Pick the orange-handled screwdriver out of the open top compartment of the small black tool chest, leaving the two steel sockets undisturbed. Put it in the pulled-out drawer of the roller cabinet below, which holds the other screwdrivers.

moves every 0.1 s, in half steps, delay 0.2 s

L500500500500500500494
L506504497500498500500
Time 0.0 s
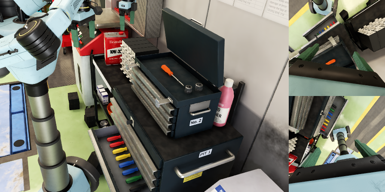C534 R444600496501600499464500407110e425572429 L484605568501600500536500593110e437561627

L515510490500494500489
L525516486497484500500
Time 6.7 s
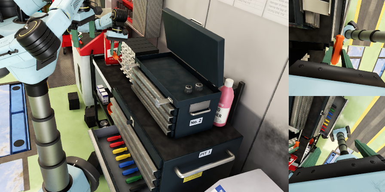C534 R444600496501600499464499407110e425573429 L464656580485595474407478470028e421634643

L452598486492502514500e456510505
L457600483494502509500
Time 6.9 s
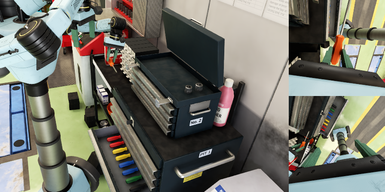C534 R444600496501600499464500407110e425573429 L459664579480594472408472473028e418634644

L460600478496502504500
L463600475500500500500
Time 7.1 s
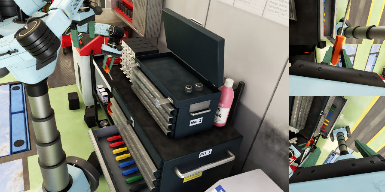C534 R444600496501600499464500407110e425573429 L454675578474592469410466474028e413635645

L466600472504498496500
L473600468507496490500
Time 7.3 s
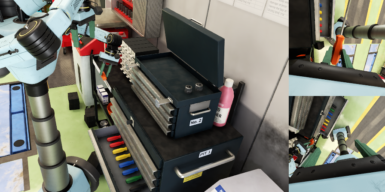C534 R444600496501600499464499407110e425573429 L448689575472591468410464476028e409639644

L477600463511494486500
L484598456513492482500e478570459
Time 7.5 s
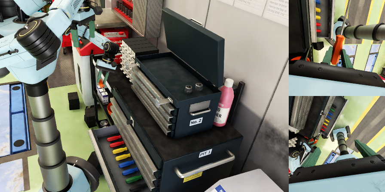C534 R444600496501600499464500407110e425573429 L445697572473591469410465475028e408641643

L491594449515490479500e471584444
L497590443518490476500e473588431
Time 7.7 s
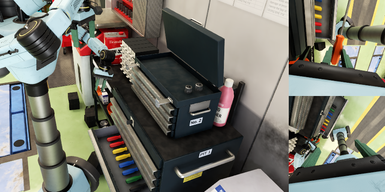C534 R444600496501600499464499407110e425573429 L442711567480594474408473471028e406650638

L504586439518492476500e478584422
L512584436515492479500e482576415
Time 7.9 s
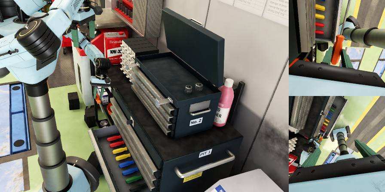C534 R444600496501600499464499407110e425573429 L441721561489597479408482466028e403660630

L515584439514494483500
L517590446510496487500e508548429
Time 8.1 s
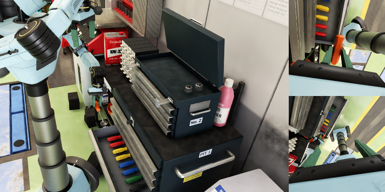C534 R444600496501600499464499407110e425573429 L442731554498599485408492462028e401669621

L519594457506496491500e545528454
L521596473503498494500e555516467
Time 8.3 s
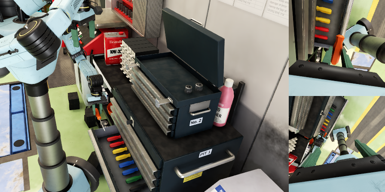C534 R444600496501600499464499407110e425573429 L443738549502599489408498461028e400672616

L520590489e538512470
L516580498
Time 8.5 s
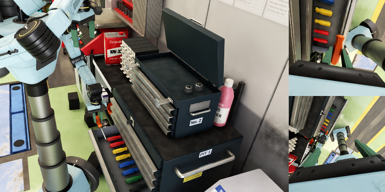C534 R444600496501600499464500407110e425573429 L445751543507600493409503459028e407677608

L511566506
L509554511
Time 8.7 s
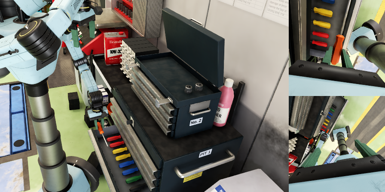C534 R444600496501600499464499407110e425573429 L447761542507599493409503459028e410678605

L506540511
L503528508
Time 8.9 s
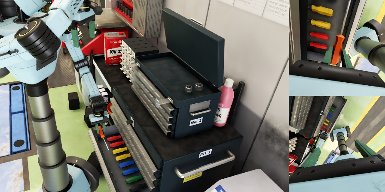C534 R444600496501600499464500407110e425573429 L448766543507599493409503459028e410679604

L500516506
L500508503
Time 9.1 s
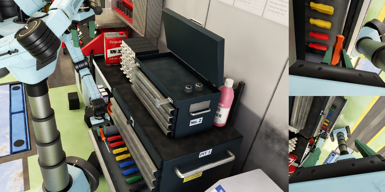C534 R444600496501600499464499407110e425573429 L449772544507599492409503459028e411679602

L500502500
hold
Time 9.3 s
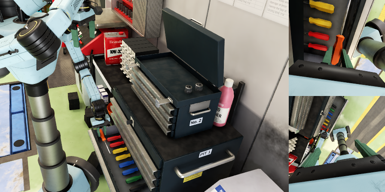C534 R444600496501600499464500407110e425573429 L449773545507599492409503459028e411679601

hold
L501510501
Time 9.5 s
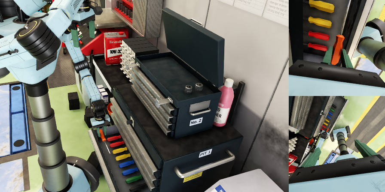C534 R444600496501600499464500407110e425573429 L449774544507599492409503459028e411679601

L506522503
L507538504499500501500
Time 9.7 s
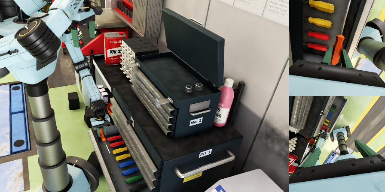C534 R444600496501600499464500407110e425573429 L449774544507599492409503459028e411680601

L509552506499500504500
L509558506497500506500
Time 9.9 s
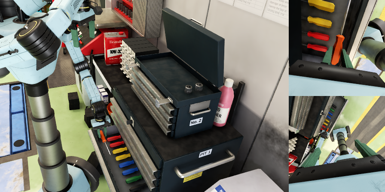C534 R444600496501600499464500407110e425573429 L450778545507599492409503459028e412680598

L509556503496500507500
L503552503497500506500
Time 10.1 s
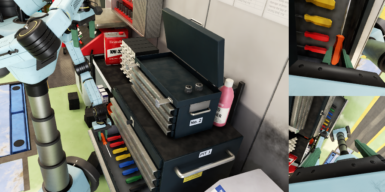C534 R444600496501600499464499407110e425573429 L451785546504600491409500459028e414681594

L501546501499498504500
L501536501
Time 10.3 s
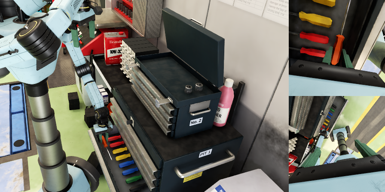C534 R444600496501600499464499407110e425573429 L452790546502599490409498459028e415682592

L501528501
L500520500
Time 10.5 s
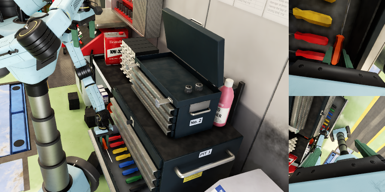C534 R444600496501600499464499407110e425573429 L452795546501599490409496458028e418683584

L499514501
L500506500
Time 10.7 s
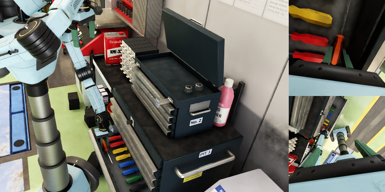C534 R444600496501600499464499407110e425573429 L452798546501599490409496458028e418683583

hold
hold
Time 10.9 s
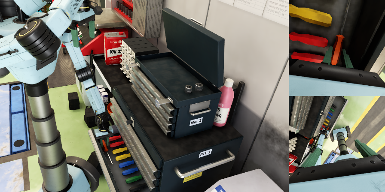C534 R443600496501600499464500407110e425573429 L452798546501599490409497458027e419683581

L500500500
hold
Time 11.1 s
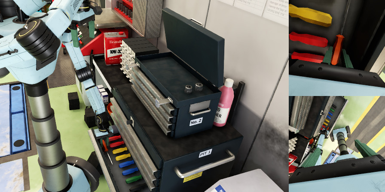C534 R444600496501600499464500407110e425573429 L452798546501599490409497458027e419683581

hold
hold
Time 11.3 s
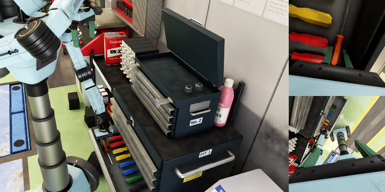C534 R444600496501600499464500407110e425573429 L452798546501599490409497458027e419683581

L500500500500500500515
L500500500500500500509
hold
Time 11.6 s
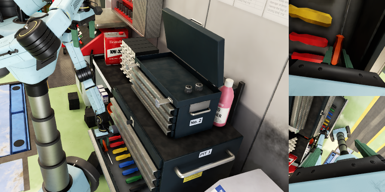C534 R444600496501600499464500407110e425573429 L452798546501599490409497458027e419683581

hold
hold
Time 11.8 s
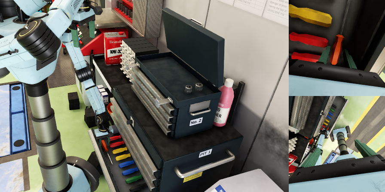C534 R444600496501600499464500407110e425573429 L452798546501599490409497458036e419683581

L500494503
L500486503
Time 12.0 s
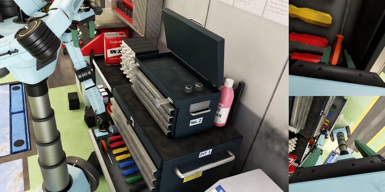C534 R444600496501600499464500407110e425573429 L452798546501599490409497458036e419683581

L500470503
L499454501
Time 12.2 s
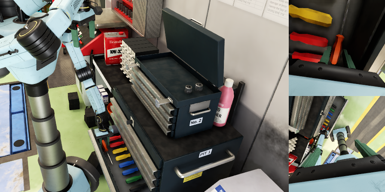C534 R444600496501600499464500407110e425573429 L452797546501599490409497458036e419683582

L497438503501500499500
L497424500503500494500
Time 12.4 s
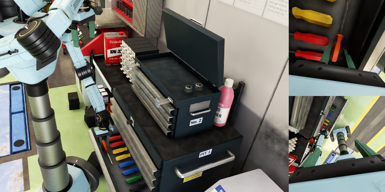C534 R444600496501600499464500407110e425573429 L452793546501599490409497458036e418683586

L496414496503500491500
L491410494504500490519
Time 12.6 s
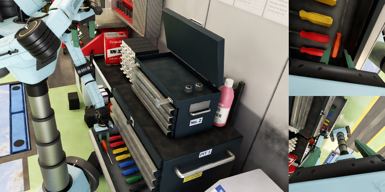C534 R444600496501600499464500407110e425573429 L451784546503600491409499459036e415681596

L491416492506500489500e503478548
L491426489504500490531e551466545
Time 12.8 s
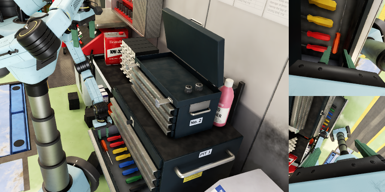C534 R444600496501600499464500407110e425573429 L450774546507599492409503459038e412679602

L489438492504500493500e577460539
L487450496504500496500e572462526
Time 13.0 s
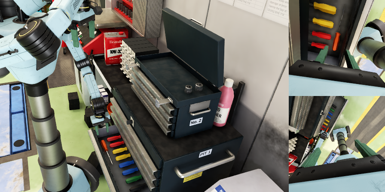C534 R444600496501600499464500407110e425573429 L449765544511599494409508459067e417675607

L489466497e548474514
L493478499e523484508
